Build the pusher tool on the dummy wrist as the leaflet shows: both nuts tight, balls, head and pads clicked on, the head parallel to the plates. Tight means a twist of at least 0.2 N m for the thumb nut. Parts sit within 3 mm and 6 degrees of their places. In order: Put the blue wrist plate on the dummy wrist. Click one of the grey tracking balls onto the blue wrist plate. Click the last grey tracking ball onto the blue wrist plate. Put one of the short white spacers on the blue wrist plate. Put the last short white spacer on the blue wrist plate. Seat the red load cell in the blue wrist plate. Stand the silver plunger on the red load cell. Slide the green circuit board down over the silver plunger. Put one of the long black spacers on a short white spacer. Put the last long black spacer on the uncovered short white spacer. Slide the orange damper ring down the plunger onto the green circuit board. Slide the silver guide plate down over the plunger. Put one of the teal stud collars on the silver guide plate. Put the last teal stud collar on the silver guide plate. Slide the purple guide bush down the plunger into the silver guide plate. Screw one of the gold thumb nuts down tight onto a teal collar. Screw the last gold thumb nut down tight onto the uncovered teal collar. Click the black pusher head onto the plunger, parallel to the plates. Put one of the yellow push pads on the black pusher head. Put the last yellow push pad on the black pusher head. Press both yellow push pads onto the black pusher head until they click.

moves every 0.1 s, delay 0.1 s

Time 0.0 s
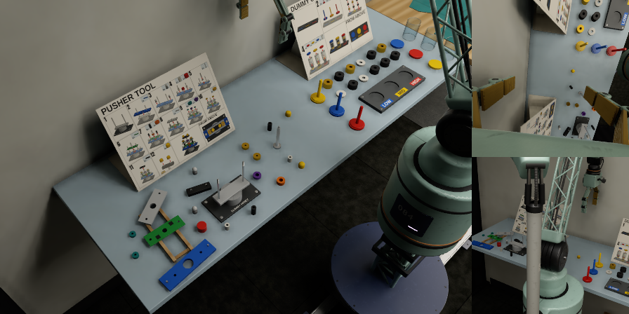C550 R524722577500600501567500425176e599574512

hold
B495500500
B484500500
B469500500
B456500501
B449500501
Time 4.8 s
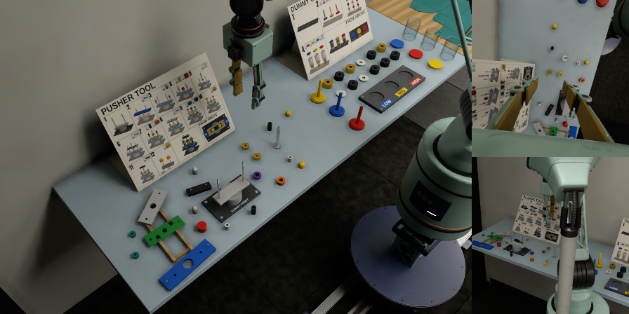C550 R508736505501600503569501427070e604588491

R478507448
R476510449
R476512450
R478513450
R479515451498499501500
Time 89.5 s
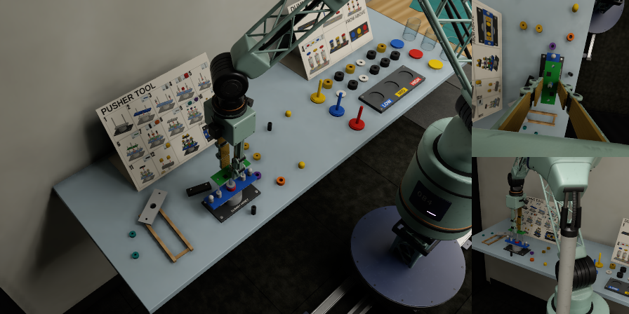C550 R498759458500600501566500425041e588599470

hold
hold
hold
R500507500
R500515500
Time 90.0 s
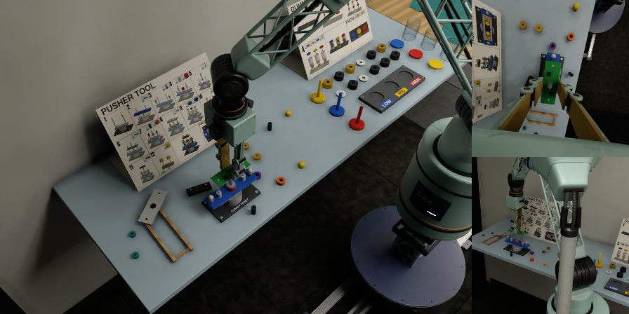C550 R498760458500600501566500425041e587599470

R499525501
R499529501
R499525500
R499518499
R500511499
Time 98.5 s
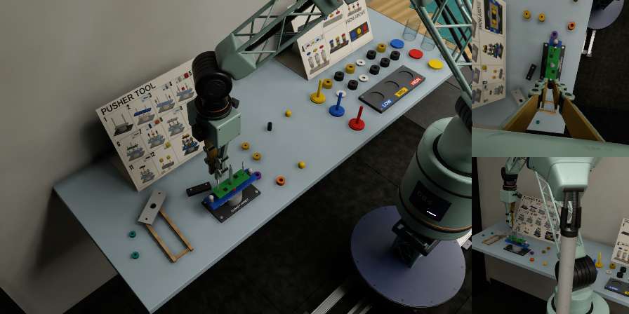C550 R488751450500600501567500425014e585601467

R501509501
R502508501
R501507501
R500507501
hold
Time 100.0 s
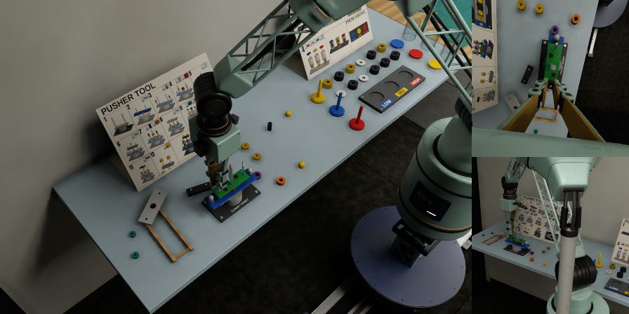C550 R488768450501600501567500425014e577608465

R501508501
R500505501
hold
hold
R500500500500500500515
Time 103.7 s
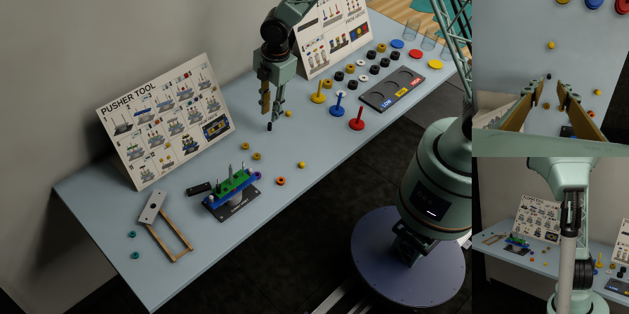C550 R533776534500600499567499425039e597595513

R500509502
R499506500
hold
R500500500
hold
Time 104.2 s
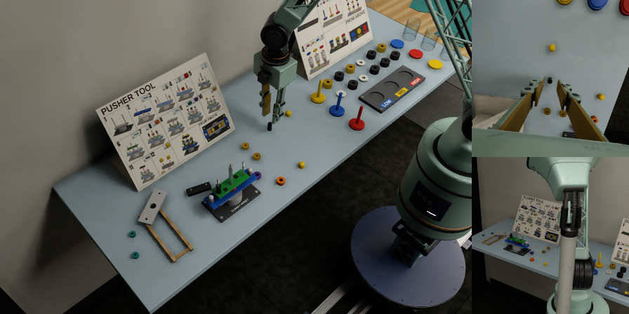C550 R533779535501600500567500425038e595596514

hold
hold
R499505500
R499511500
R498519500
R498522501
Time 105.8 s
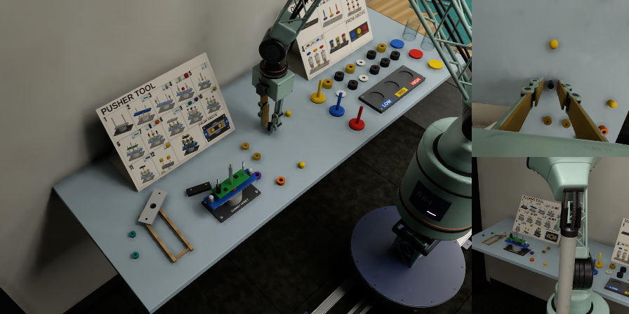C550 R532791535501600500567500425035e586604517

hold
hold
hold
hold
hold
R500491499
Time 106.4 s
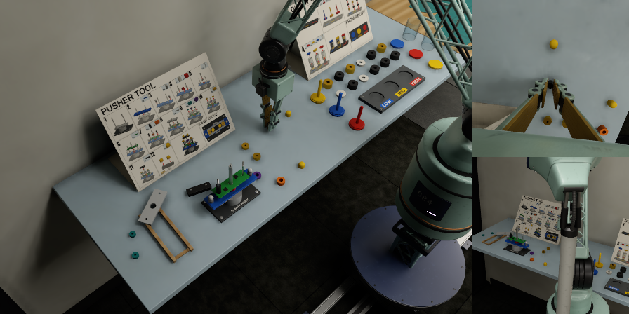C550 R532791535501600500567500425014e586604517

R500481498
R498467491
R495459482500500500500
R490462468
R486471457
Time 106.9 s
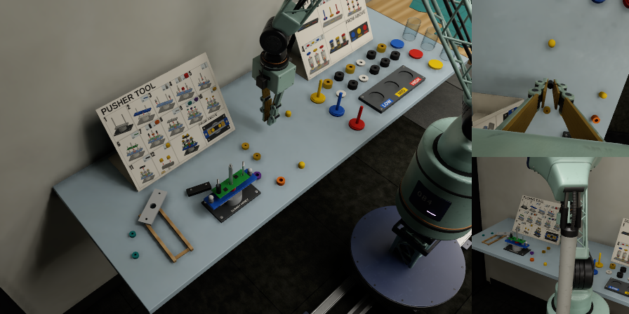C550 R531776529499600501566501425014e596594508

R482477452
R482477452
R481478452
R481479450
R480480448
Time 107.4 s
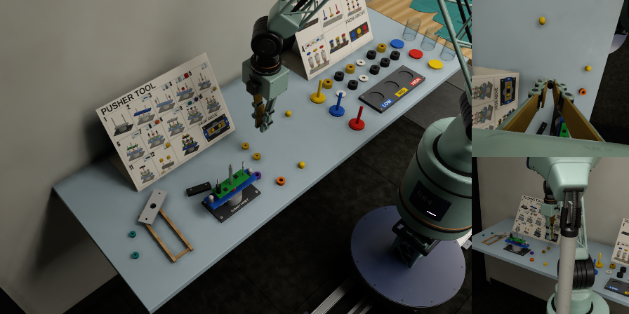C550 R521763504500600502566501425014e599591492

R479481448
R480481450
R482482452
R485484459
R487487466
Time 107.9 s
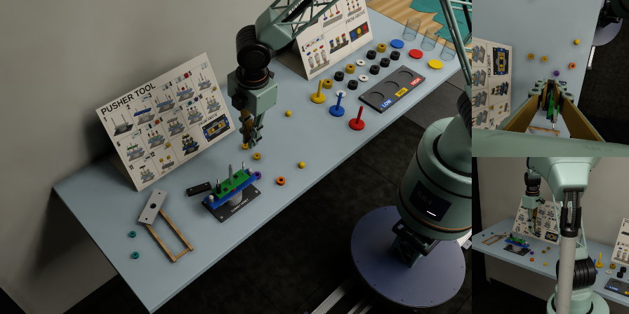C550 R511753478501600502566501425014e599590479

R490492473
R493497478
R495502488
R497505495
R499505500
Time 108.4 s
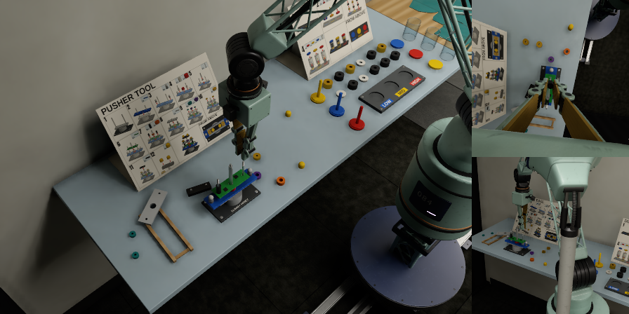C550 R507750466501600501567501425014e598592475

hold
hold
hold
hold
hold
hold
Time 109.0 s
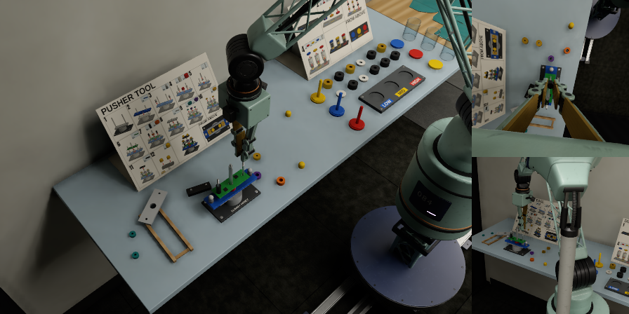C550 R507751466500600501567500425014e598592475

R500504500
R500507501
R500509501
R500508501
R500507500
R500506500
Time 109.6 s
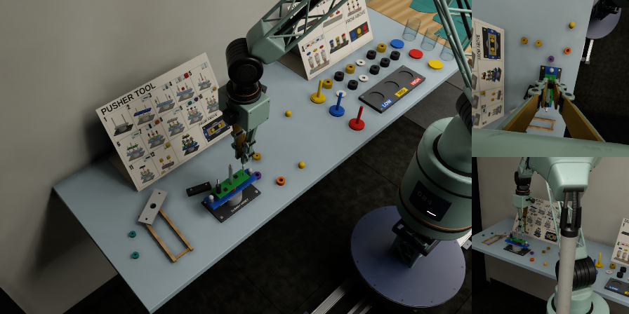C550 R507754467501600501567500425014e596593475

R500503500
hold
hold
R500506500
R500514500
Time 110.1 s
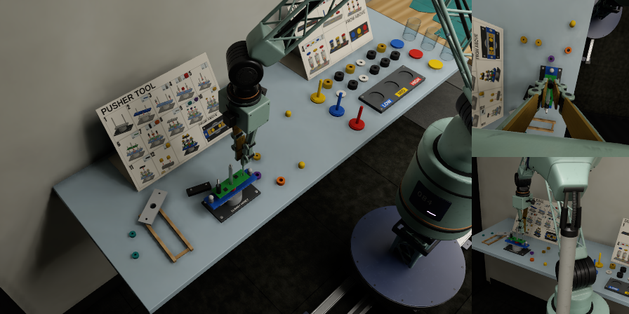C550 R507756467500600501567500425014e594594475

R500523499
R501526499
R501523499
R501517500
R501511500
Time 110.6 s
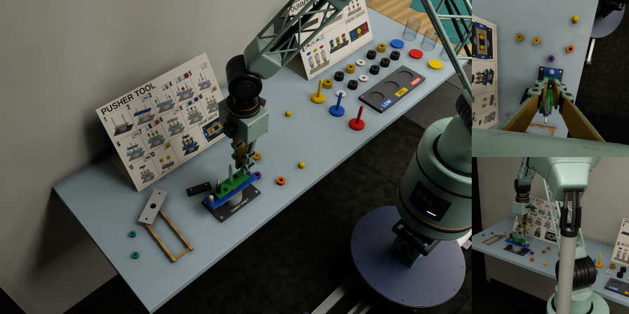C550 R507768467500600501566501425014e588598474

R502507500
R501504500
hold
hold
hold
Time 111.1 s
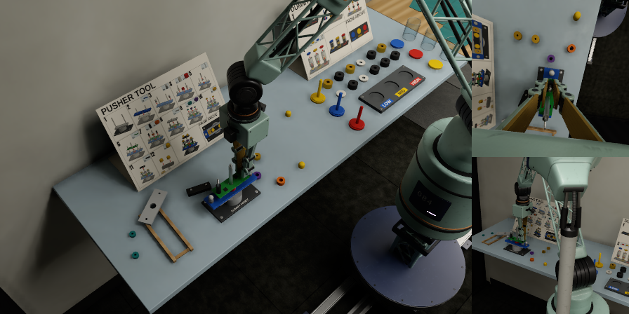C550 R507771467500600501567500425014e587599474

R501500500500500500515
hold
hold
hold
hold
hold
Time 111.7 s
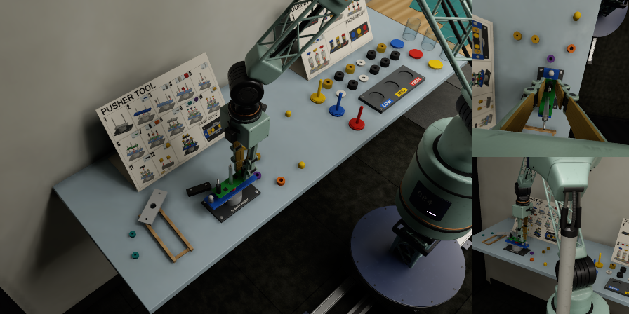C550 R508771467500600501567500425030e587599474

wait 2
R499492500
R500483501
R505469502
R512463503
R527475505
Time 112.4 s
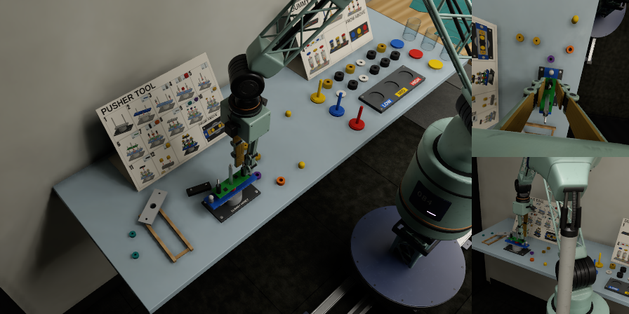C550 R509761467500600501567501425030e595593475

R540497508500500499520
R544515510
R543524510
R538531509
R532533508
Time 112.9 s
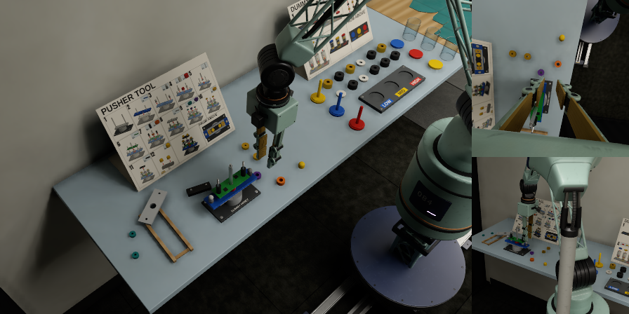C550 R530764472499600500567501425048e603588478

R522532506
R513530504
R507526502
R504521501
R502514501
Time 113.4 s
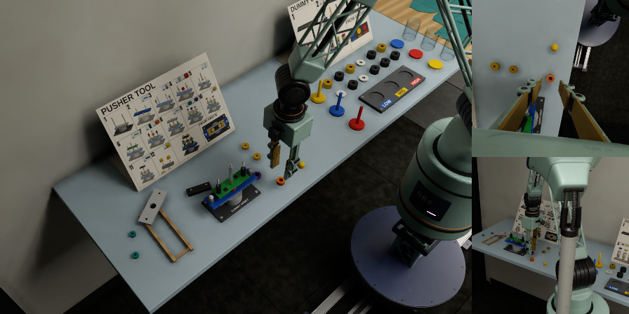C550 R538779474500600500567500425050e596592478

R501508501
R501503500
hold
hold
hold
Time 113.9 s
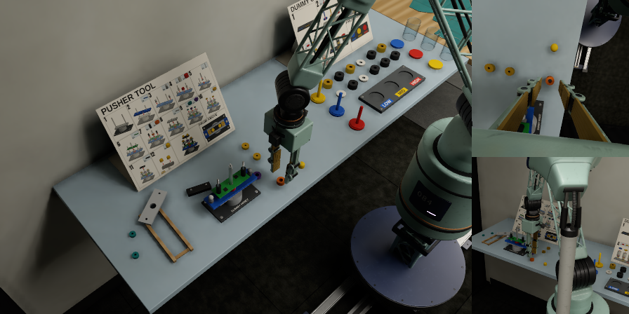C550 R539784474500600501567500425050e593594478

hold
R499507500
R499515501
R499521502
R501520502
R501515501
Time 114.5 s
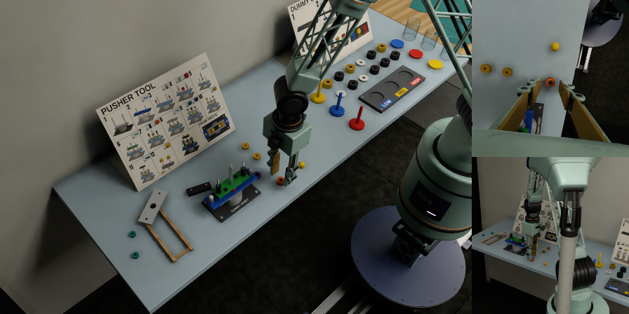C550 R539789475501600501567500425050e588598478

R500509500
R500504500
hold
hold
R500499500500500500460
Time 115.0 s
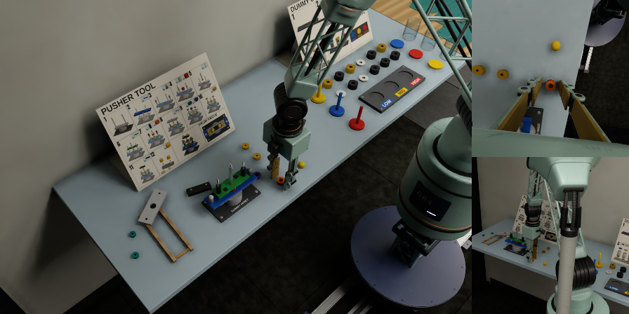C550 R539794475500600501567500425050e584601478

R500500500500500500460
R500500500500500500460
R500500500500500500460
R500500500500500500463
hold
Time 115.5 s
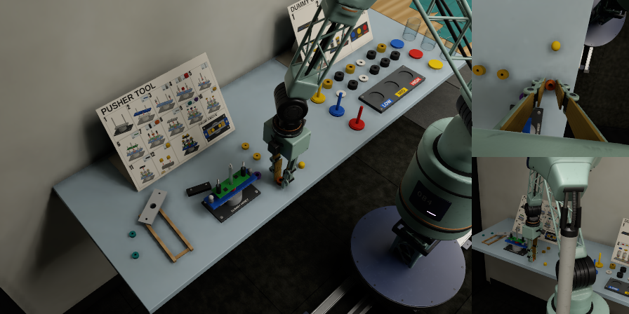C550 R539794475500600501567500425026e584601478

hold
hold
R500492499
R501481498
R500466498
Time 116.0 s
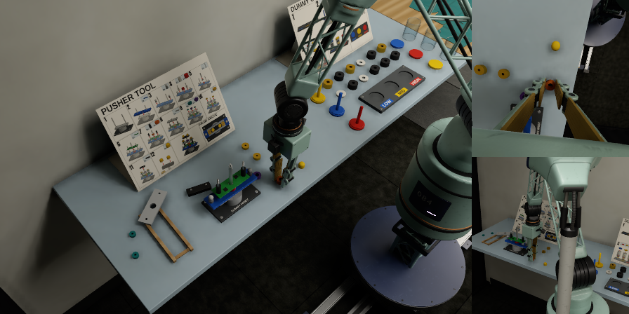C550 R539791475500600500567500425026e585600478

R497454498
R493448498
R487448497
R476454493
R466461487
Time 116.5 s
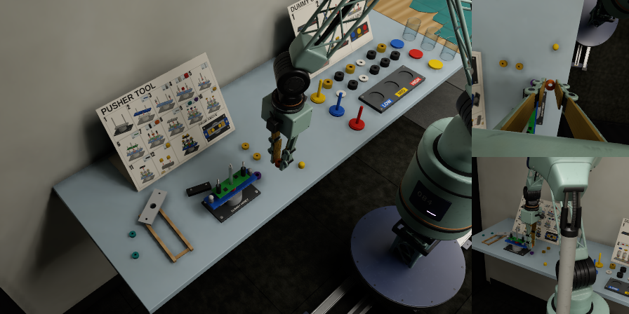C550 R533764473500600500567501425026e606586478

R458470483
R456476480
R457478480
R459477481
R462480484
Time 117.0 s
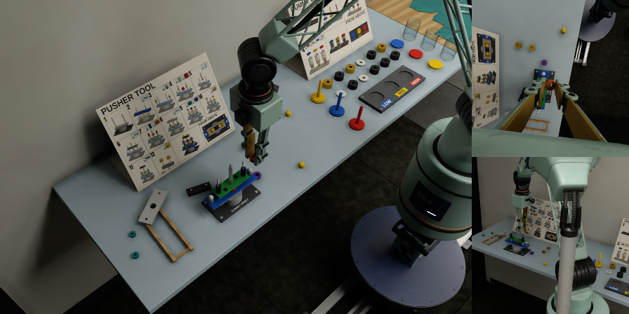C550 R511749463502600501566500425026e601590473

R466486486
R472492490
R479497494
R488503498
R495507500
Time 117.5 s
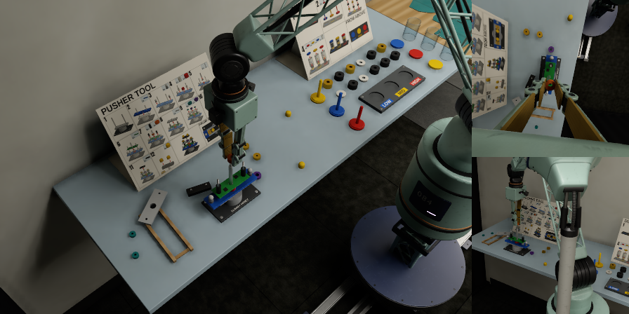C550 R498745458501600501567500425026e594594471

hold
hold
hold
hold
hold
hold
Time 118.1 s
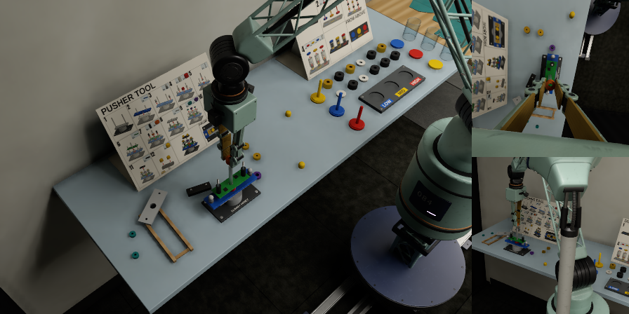C550 R498746458500600501567500425026e594594471

hold
R500505501
R500509502
R500511502
R501509501
R501508500
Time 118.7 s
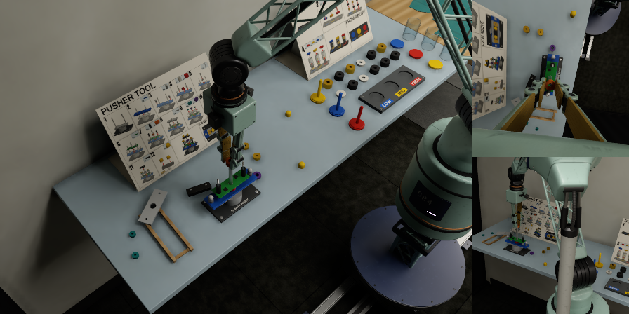C550 R498750459501600500567500425026e592595471

R501508500
R500508500
R499507500
hold
hold
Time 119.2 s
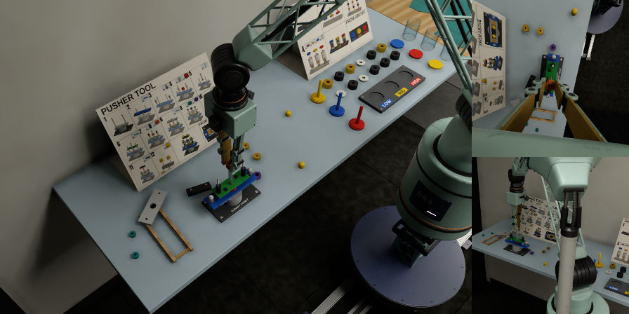C550 R498752459500600500567501425026e591596471

R501502501
R501496501
R500489501
R499484500
R500487500
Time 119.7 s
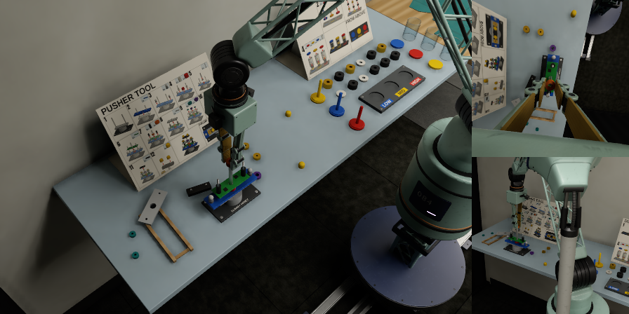C550 R498748459500600500567500425026e593595472

R500494499
R500500499
R500503500
R500503500
hold
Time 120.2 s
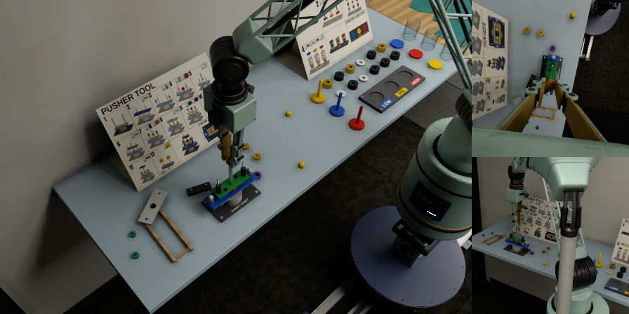C550 R498747459500600501567500425026e593595472

hold
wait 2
R500503500
R500506500
R500508500
R500507500
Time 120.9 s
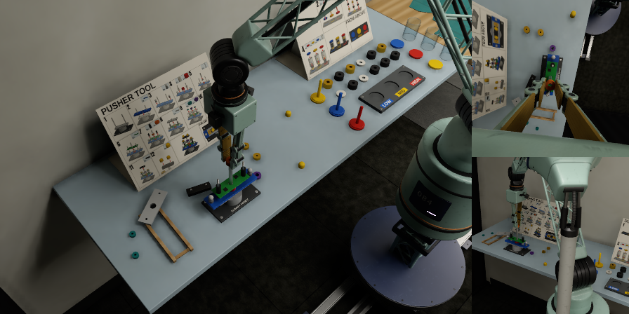C550 R498749459501600501567500425026e593595472

R500507500
R500507500
R500507500
R500506500
R500504500
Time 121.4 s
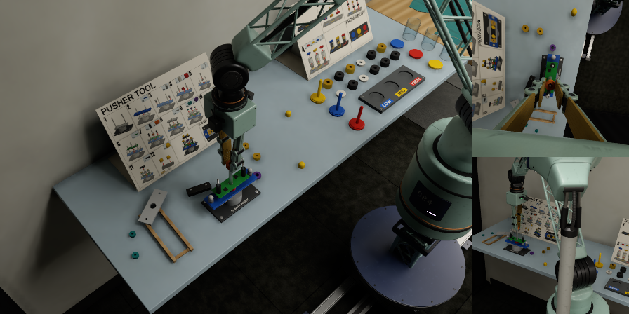C550 R498753459501600501567500425026e591596471

hold
hold
R499509501
R499519501
R500531501
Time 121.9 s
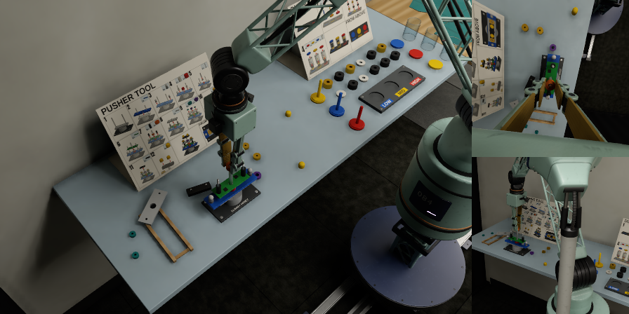C550 R498756459501600501567500425026e589597471

R501534500
R501532499
R500525498
R500516499
R500511500
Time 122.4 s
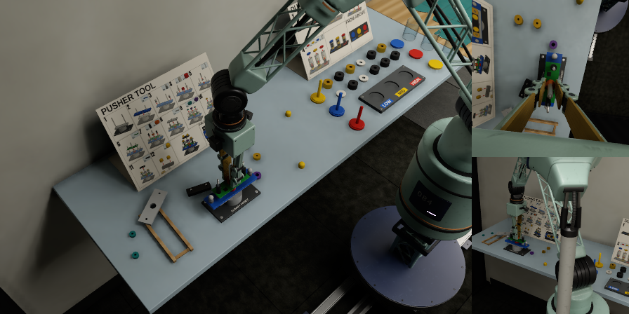C550 R498773459501600501567500425026e580605470

R501505500
hold
hold
R501503500500500500515
hold
hold
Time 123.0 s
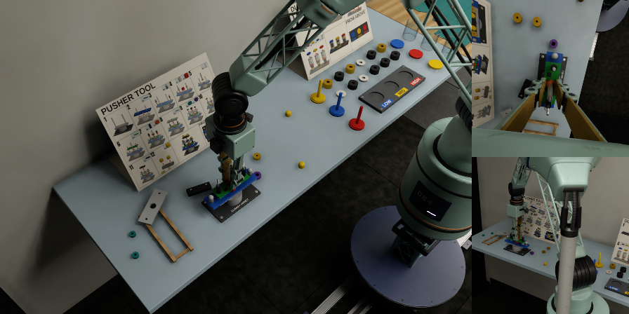C550 R498773459500600501566500425029e580605470

hold
hold
hold
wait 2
R499494501
R499485501
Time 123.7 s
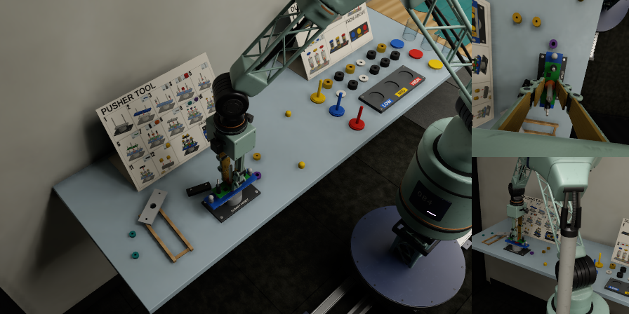C550 R498773459500600501566500425041e580604470

R499469500
R499458498
R496452498
R489454499500499499500
R474471500500495499500
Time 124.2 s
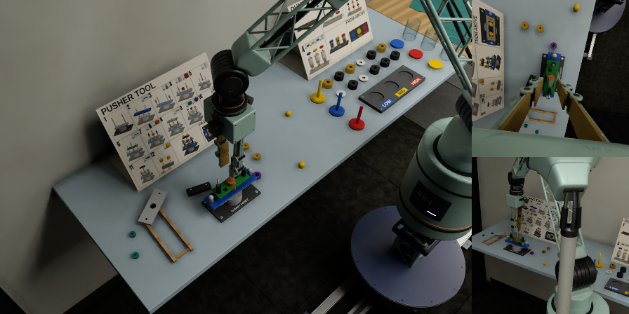C550 R496751458499600500567501426041e590597471

R460491500500491499525
R452512499500489499500
R453522497500488500500
R454527496500488501500
R455528497500488502500
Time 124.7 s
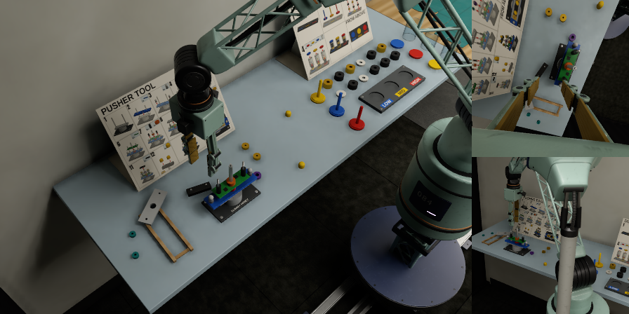C550 R475754458502600500579499439066e577607470

R456528497500488502500
R456527498500488502500
R456527499500488503500
R458525499500489503500
R463523499500491503500
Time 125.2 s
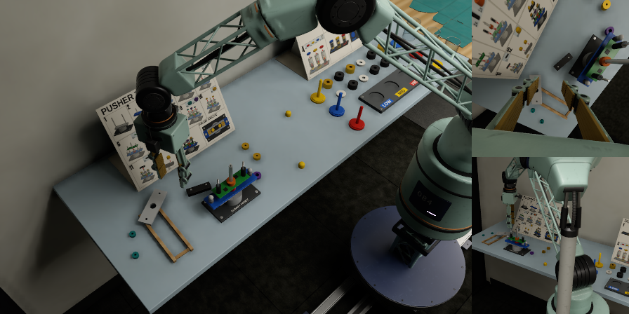C550 R450769457502600501591498459066e554633468

R469520499499492503500
R478517500499494503500
R485515500500495502500
R492512499500497502500
R496508500500498502500
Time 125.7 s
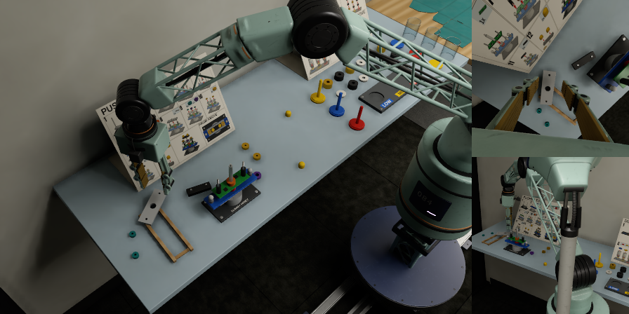C550 R439777456502600501595499470066e545645468

R499504500
R499502500
hold
hold
hold
